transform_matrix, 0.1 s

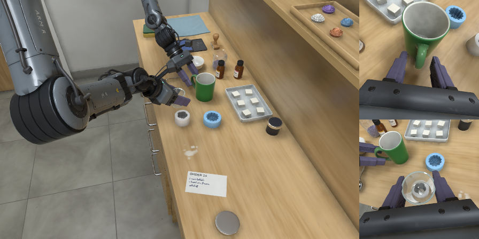R 352 -92 897, 63 41 -65, 55 -84 0, 53. L 404 111 810, 55 -51 -66, -68 -73 0, 48. Base. Camera 356 -794 1522, -1 69 -72, 100 1 -1
right matrix: 0.547 0.546 0.634 0.352 0.359 -0.838 0.412 -0.092 0.756 0.002 -0.655 0.897; gripper: 0.053
left matrix: 0.484 -0.678 0.553 0.404 -0.446 -0.735 -0.510 0.111 0.753 0.000 -0.658 0.810; gripper: 0.048
base: 0.000 0.000 0.000

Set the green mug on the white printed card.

right matrix: 0.547 0.547 0.634 0.352 0.359 -0.837 0.413 -0.092 0.756 0.002 -0.654 0.897; gripper: 0.035
left matrix: 0.485 -0.676 0.554 0.410 -0.447 -0.737 -0.507 0.107 0.752 -0.002 -0.660 0.796
